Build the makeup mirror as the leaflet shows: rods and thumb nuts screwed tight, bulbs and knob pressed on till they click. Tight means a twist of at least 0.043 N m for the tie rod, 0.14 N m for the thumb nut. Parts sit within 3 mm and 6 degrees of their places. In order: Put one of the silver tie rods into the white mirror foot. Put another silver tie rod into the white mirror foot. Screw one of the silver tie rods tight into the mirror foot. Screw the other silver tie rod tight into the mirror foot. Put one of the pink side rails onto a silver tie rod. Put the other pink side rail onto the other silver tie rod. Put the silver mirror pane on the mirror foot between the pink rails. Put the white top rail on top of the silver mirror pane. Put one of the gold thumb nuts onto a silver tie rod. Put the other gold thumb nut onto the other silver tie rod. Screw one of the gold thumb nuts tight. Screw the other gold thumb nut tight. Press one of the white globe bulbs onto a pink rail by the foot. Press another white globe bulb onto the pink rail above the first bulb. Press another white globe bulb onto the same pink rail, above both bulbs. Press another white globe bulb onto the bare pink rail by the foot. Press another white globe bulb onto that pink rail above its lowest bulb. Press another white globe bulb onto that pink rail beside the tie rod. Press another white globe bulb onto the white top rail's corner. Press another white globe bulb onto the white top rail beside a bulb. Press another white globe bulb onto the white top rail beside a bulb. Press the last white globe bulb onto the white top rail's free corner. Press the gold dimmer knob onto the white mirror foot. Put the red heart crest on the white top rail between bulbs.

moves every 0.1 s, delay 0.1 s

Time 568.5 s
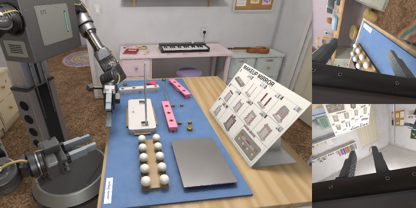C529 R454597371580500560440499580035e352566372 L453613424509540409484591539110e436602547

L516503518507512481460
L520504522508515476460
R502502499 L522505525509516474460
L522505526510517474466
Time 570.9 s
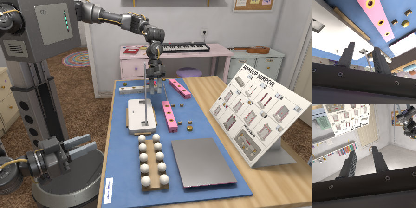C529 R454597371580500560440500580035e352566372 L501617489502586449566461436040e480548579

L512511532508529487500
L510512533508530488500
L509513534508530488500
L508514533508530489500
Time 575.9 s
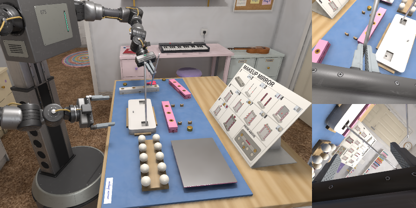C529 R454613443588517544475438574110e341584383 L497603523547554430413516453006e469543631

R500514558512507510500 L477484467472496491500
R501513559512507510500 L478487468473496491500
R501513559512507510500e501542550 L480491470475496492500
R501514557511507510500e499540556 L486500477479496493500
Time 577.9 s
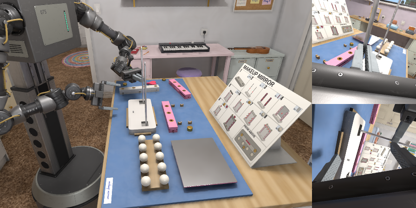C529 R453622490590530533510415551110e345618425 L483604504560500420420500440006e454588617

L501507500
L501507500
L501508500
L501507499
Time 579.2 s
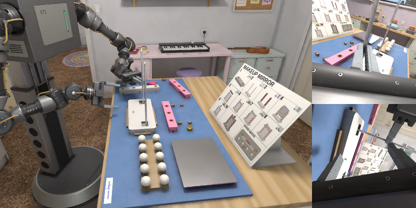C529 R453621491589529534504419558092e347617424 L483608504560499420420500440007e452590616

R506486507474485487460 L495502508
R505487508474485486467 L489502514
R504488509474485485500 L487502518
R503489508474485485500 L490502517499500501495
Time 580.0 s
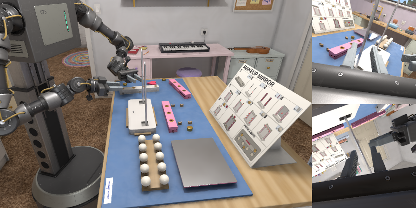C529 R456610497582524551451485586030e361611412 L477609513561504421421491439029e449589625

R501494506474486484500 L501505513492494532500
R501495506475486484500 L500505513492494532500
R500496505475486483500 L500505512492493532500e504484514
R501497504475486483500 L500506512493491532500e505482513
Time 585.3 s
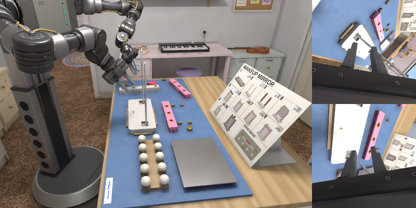C529 R471599471556580520562443554030e418540397 L474604533543570443557430457029e469531630

R502479499e502471500 L502478499e498476504
R502480499e501472500 L502480499e498478504
R502479500e501472500 L502478499e498477504
R502479500e502471500 L501478499e498477504
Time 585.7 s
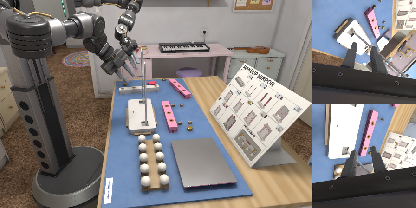C529 R471588471556580520562443554030e418530397 L474593533543570443557430457029e470520630

R502479500e502471500 L501477499e498476505
R502479499e501471500 L501478499e497478505
R502483499e500474500 L502482499e496481506
R502489499e500480500 L502489500e496487506
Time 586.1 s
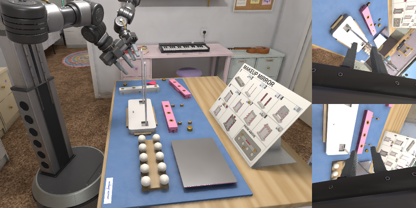C529 R471578471556580520562443554030e418520397 L474583533543570443557430457029e470511630

L502496500e496495505
R502501500
hold
hold
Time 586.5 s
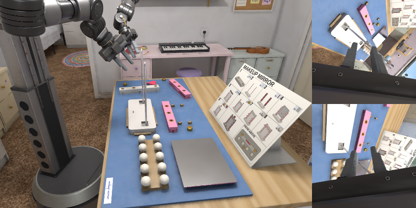C529 R471575471556581520562444554030e418516397 L474580533543570443557430457029e469507630

L501501499
hold
R504498497500500503500 L501500498500498502500
R508490492498502508500 L503497496500494506500
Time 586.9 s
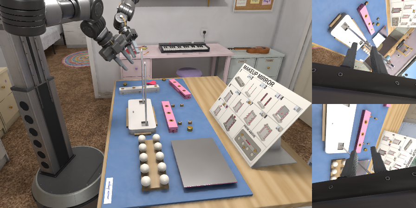C529 R471575471556581520562443554030e418516397 L474580533543570443557430457029e469507630

R515481485496504515500e521446511 L504493493500489510500
R520474477495505522500e524426518 L506490491500484514500
R525470472493507527500e523418527 L507488489500480517500e520447446
R527476469492507529500e523427539 L507488489501478518500e513446444
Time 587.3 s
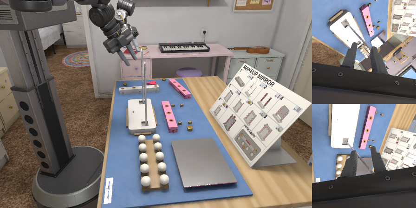C529 R476567466540590514574459553030e425499401 L474576530541575448571438467029e475496619

R528483470493507527500e522441548 L506486489502476519500e507447446
R525491475494506521500e518461546 L507485489502476520500e501449454
R521497481496505514500e513477536 L507484487501475520500
R513501490498502507500 L506484486501475520500
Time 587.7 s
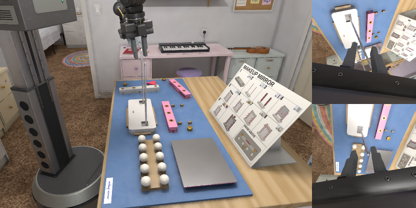C529 R486559454506600502587493548030e435477421 L476570526534585461591460493029e479478600

L504484485502475519500
L505485484503474517500
L505488482504474515500
L507493480505473513500
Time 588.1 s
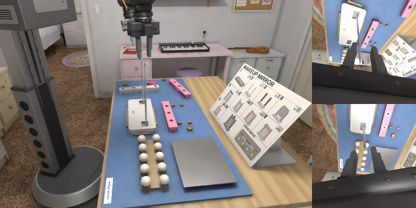C529 R489559451500600500588499547030e437476428 L478563520523594473595485527029e478467589

L508497480506472512500
L509499479507472511500e493489463
R503502499500501501500 L509500479507473511500e492491465
L508500479506474510500
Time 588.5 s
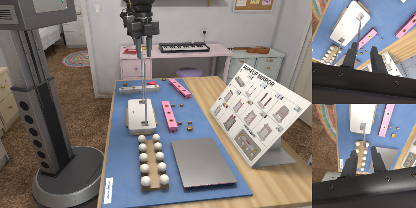C529 R489559452501600500588499547030e437476428 L480560513513598488579497561029e476465574

R503502499 L506500481506475509500
L505501485505481507500
L504502489503487505500
hold
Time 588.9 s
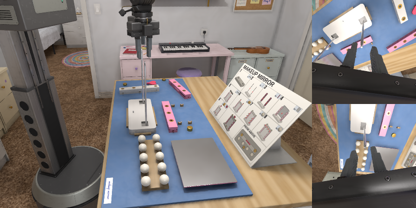C529 R488559451500600500589500546030e438476428 L482560505503600499554500584029e474467561

L502502498501498501500
hold
hold
R503511500500502500490e495494490 L503509498500498500490
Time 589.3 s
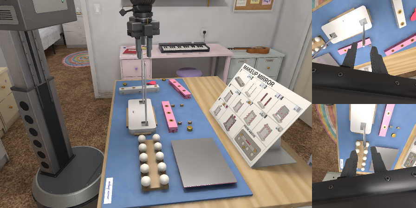C529 R489559451500600500589500546030e438476428 L482560504500600500549499587029e474468558

R504520500500505501500e497498493 L505518497499497500500
R504526500e498503493 L504523498
R504526500e498504492 L504523499500499501500
R504525501e497505490 L502522499e504510504
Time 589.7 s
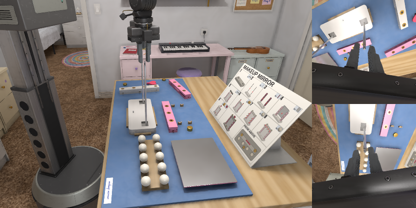C529 R489565451500600500591500542020e438479429 L483565504501600500547500588019e475471558

R503521500 L501519499e505513506
R502513499 L501511499e504507508
R503506499499500500480 L501505499500500500480
hold
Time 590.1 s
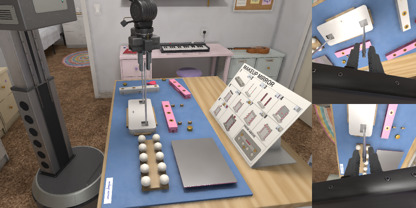C529 R489572452500600500591500542020e439483430 L483572504500600500546500589019e476478557

R503503500 L502503499
hold
hold
hold
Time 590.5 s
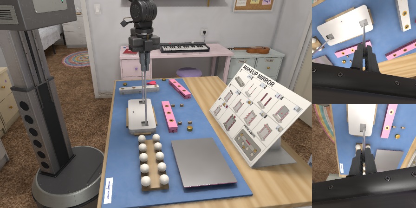C529 R489573452500600500591500542007e439483430 L483572504500600500547500589006e476478557

hold
hold
R503503499500514500500 L502503499500513500500
R503503499500529500500 L502503499500528500500
R503503499501544501500 L502503498500544500500
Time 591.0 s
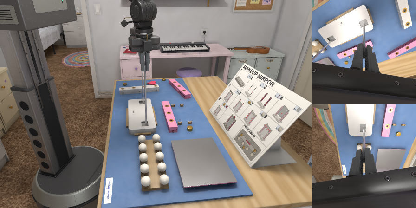C529 R489573452500600500595500530007e439484430 L483572504500600500557500582006e476478557

R503503499501554501500e495497487 L502503498500554500500e495480499
R503503499500559500500e495492489 L502503499500559500500
R503503499500560500500e495491489 L502503499500560500500
R504503499500560501500e495493489 L502503499500560500500
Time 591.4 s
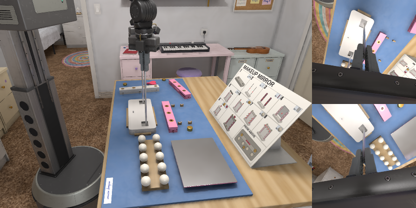C529 R489573452500600500590500456007e439485429 L483572504500600499598500520006e475474555

R504503499500561501500e495493489 L502503499500561500500e496485501
R503503499500561500500e495495487 L502503499500561500500e498489503
R504503499500561500500e494494487 L502503499501561500500e499492504
R504503499500561500500e495492488 L502503499500561500500e499492505
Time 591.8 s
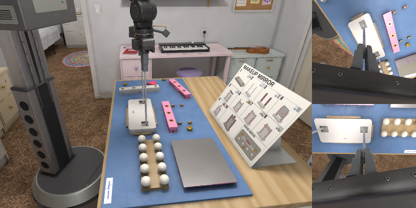C529 R489573452500600500525500403007e439486429 L483572504500600500578500438006e473470554

R504503499500561500500e495492488 L502503499500561500500e499492505
R504503499500562500500e495492488 L502503499500561500500e501495507
R504503499500561500500e495494488 L502503499500560500500
R504503499500561500500e495493488 L502503499500561500500e500493506
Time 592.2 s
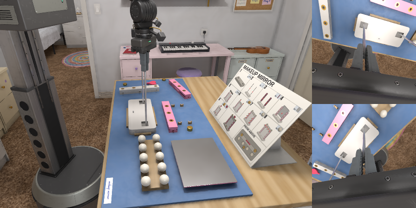C529 R489573452500600500442500419007e439486429 L483572504500600500503500400006e473471554

R503503499500561500500e495492488 L502503499500561500500e500494506
R504503499500561500500e495491489 L502502499500561500500e499491505
R504503499500561501500e495494488 L502502499500561500500e500492506
R504503499500561500500e495495488 L502502499500561500500
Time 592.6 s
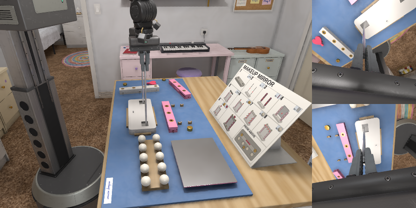C529 R489573452500600500400500492007e439486429 L483572504500600500426500433006e473470553

R503503499500561500500e495492488 L502502499500560500500e500493506
R503503499500561500500e495492488 L502503499500560500500e500493506
R503503499500561500500e495492489 L503503499500561500500e500493506
R504503499500561500500e495493489 L502503499500561500500e500492506
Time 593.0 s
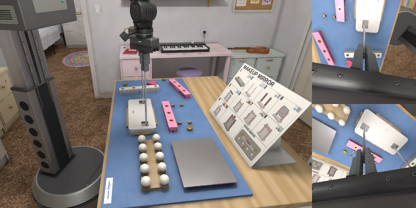C529 R489573452500600500430500571007e439486429 L483572504500600500401500513006e473470553

R504504499500561500500e495493489 L502503498500561500500
R503504499500560500500e495493488 L502503499500560500500e499491505
R503504499500558500500e495495488 L502503499500558500500
R504504499500550500500 L503503499500550501500
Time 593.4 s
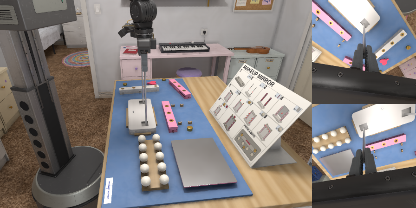C529 R489573452500600500508500600007e439486429 L483572504501600500446501584006e473469553

R504504499500538500514 L503503499500538500514
R504504499500522500510 L502503499500522500510
hold
R504503500
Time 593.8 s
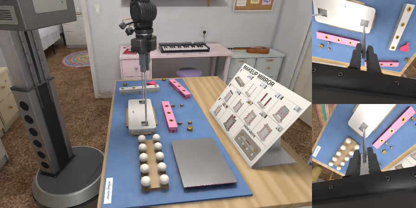C529 R489573452500600500552500586017e439488429 L483572504500600500489500599019e472467552

R503502501500498501500 L503502499501497500500
R503502500500487501500 L502501499501486500500
R502502500500473500500 L501501499500473500500
R503502500501457500500 L502502499500458500500
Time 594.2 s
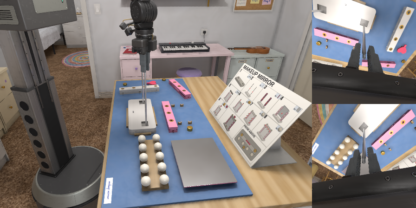C529 R489573452500600499541501591017e440488429 L483572504500600500476500597016e472468552

R503502500500446500500e495480492 L502502499500446500500
R504503500500440501500 L502502498500440500500
R503503500500439501500 L502501499500439500500
R503502499500439500500 L503502499500438500500
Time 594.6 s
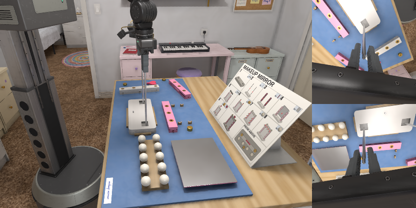C529 R489573452500600500466500594017e439484430 L483572504500600500416500555016e474472554

R502502499500439500500e494475495 L502502499500438500500
R502502499500439500500e494480493 L502502498500439500500
R502502499500440501500e494488490 L502502499500440500500
R503502499500440500500e495492489 L502502499500439500500
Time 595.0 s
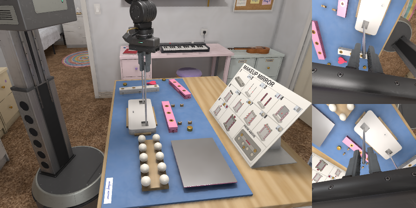C529 R489573452500600500406500535017e439479431 L483572504500600500404500470016e476478557

R504502499500440500500 L502502499500439500500e502501506
R504502499500438500500e495489491 L502502499500439500500e501498506
R503502499500439500500e495492490 L502502499500440501500e501494505
R502503499500439500500e495493488 L502502499500439501500e501495506
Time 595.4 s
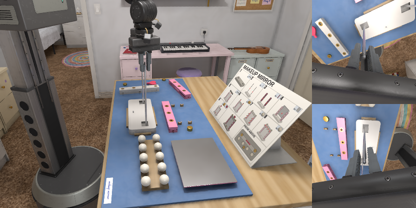C529 R489573452500600500413500451017e439479432 L483572504500600500460500408016e477481558

R503503499500439500500e495490490 L502502499500439500500e500493505
R503503499500440500500e495490491 L502503499500440500500e501495506
R503502499500440500500e495490491 L502502499500439500500e500493504
R502502500500439500500e495491490 L502502499500438501500e501495505
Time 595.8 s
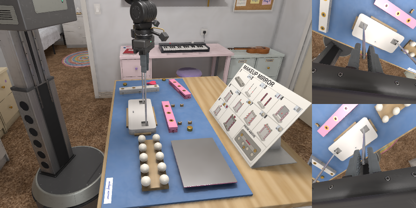C529 R489573452500600501481501402017e439479431 L483572504500600500545500411016e477482559

R502502500500440500500e495490491 L501502498500440501500e501494505
R503502499500439500500e495490491 L502502498500440501500e501495506
R503502499500439500500e495490491 L502502499500439500500e500493504
R503502499500440500500e495491490 L502502499500439500500e501495506
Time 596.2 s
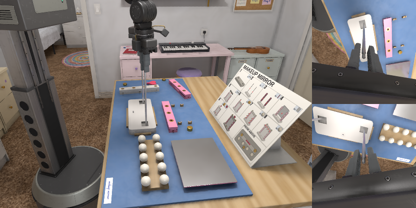C529 R489573452500600500563500422017e439479431 L483572504500600500597500476016e477482558

R502502499500439500500e495490491 L501502499500439500500e501494506
R502502499500439501500e495490491 L501502499500439501500e501495506
R503502499500441501483 L502502499500440501483
R503502500500451500500 L502502499500450500500
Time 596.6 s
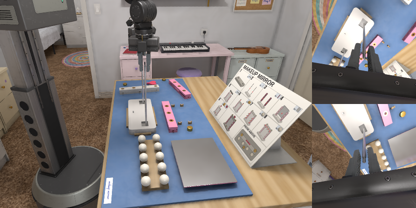C529 R489573452500600500600500497017e439479431 L483572504500600500581500559016e477482559

R503503500500462500500 L502502499500462500500
R503502499500479500500 L502501499500479500500
R502502499500492501500
L502502498
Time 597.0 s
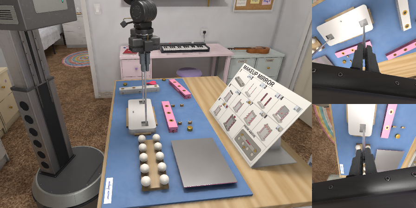C529 R489573452500600500591500542007e439476433 L483572504501600500546500589006e478485559

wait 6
L502502498
hold
hold
R503502499500513500500 L502502498500513501500e500489505
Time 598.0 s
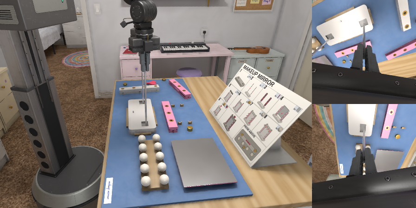C529 R489573452500600500591500542007e439476433 L483572504501600500547500589006e478485559

R503502499500528500500 L502502498500528501500
R503503499500544500500 L502502498500543500500
R503503499500554501500 L502502498500554500500
R503503499500559501500 L503502498500559500500e497479501
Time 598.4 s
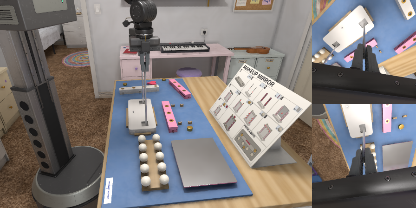C529 R489573452500600500600500507007e439479432 L483572504500600500575500567006e477483559

R503503499500561500500 L502502498500561500500
R504503499500561500500 L502502498500561500500
R504503499501561500500 L502502498501561500500
R504503499501561500500e494499484 L502502498500561500500e494477498
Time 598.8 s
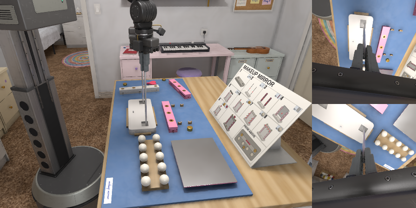C529 R489573452500600500571500430007e439484430 L483572504500600499599500487006e476478557

R504502499500561500500e494497485 L502502498500561500500
R504503499500561500500e495495488 L502502498500561499500
R504503499500561500500e494491487 L502502498500561499500
R504503499500561500500e494490488 L502502498500561500500e497487501
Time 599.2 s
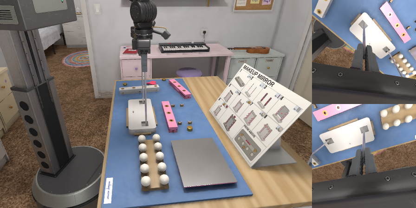C529 R489573452500600500492500400007e439486429 L483573504500600500554500416006e474472554

R504503499500561500500e495492488 L502502498501561500500e500494505
R504503499500561500500e495491489 L502502498500561500500
R504503498500561500500e495493488 L502502498500561500500e499491505
R503503498500561500500e495494488 L502502498500560500500e500493506
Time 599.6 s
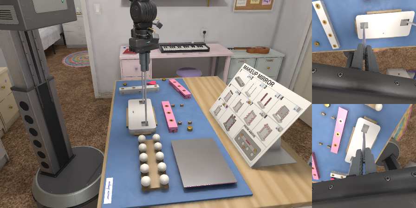C529 R489573452500600500419500442007e439486429 L483573504499600500471500404006e473470553

R503503498500561500500e495492489 L502502498500560500500e500492507
R503503498500561500500 L502502498500561500500e500492507
R503503498500561501500e495493489 L502502498499561500500
R503503498500561501500e495491490 L502502498500561500500e500491507
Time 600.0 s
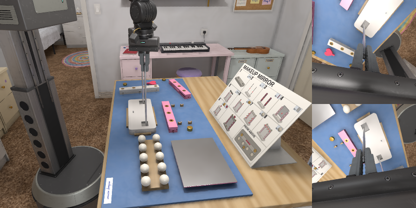C529 R489573452501600500403501524007e439486428 L483573504500600501408500460006e473471553

R503503498500561501500e495492489 L502502498500561500500
R502503498500560501500e495492489 L502502498500560500500e500492507
R502503498500560501500e495490489 L502502498500560500500e502496509
R502503498500561501500 L502502498500561500500
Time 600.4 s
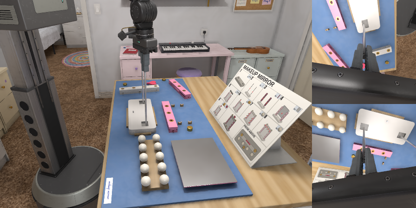C529 R489573452500600500456500590007e439486429 L483573504500600500410500544006e473470552

R502503499500559501500e495499487 L502502498500559501500
R502503499500550501500 L502502498500550500500
R503503499500538501515 L502502498500538500515
R503503499500522501510 L502502498500521500510
